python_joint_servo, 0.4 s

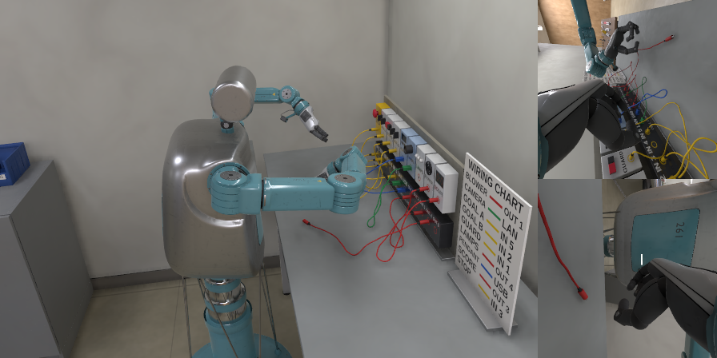R joints 90 3 -92 79 136 -84 -148, 324 103 117, -28 61 -74, -91 -41 0, 11, tips 17 29 106, 18 66 108, 6 43 74. L joints 75 100 -61 125 -58 44 91, 440 341 228, 67 0 -75, 0 100 0, 11, tips 17 -28 107, 17 -66 108, 6 -43 75. Torso joints 268. Base. Camera 130 -1368 921, 4 90 -44, 99 -9 -9
right.servo_j([1.573, 0.051, -1.613, 1.376, 2.373, -1.465, -2.576])
right.gripper.move(0.011)
right.move_thumb(0.017, 0.029, 0.106)
right.move_index(0.018, 0.066, 0.108)
right.move_middle(0.006, 0.043, 0.074)
left.servo_j([1.314, 1.738, -1.065, 2.173, -1.005, 0.770, 1.584])
left.gripper.move(0.011)
left.move_thumb(0.017, -0.028, 0.107)
left.move_index(0.017, -0.066, 0.108)
left.move_middle(0.006, -0.043, 0.075)
torso.move(0.268)
base.move(0.000, 0.000, 0.000)

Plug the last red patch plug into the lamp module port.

right.servo_j([1.419, -0.065, -1.597, 1.186, 2.216, -1.561, -2.689])
right.move_thumb(0.017, 0.028, 0.106)
right.move_index(0.017, 0.066, 0.108)
right.move_middle(0.006, 0.043, 0.073)
left.servo_j([1.315, 1.739, -1.065, 2.173, -1.002, 0.770, 1.581])
left.move_thumb(0.017, -0.027, 0.107)
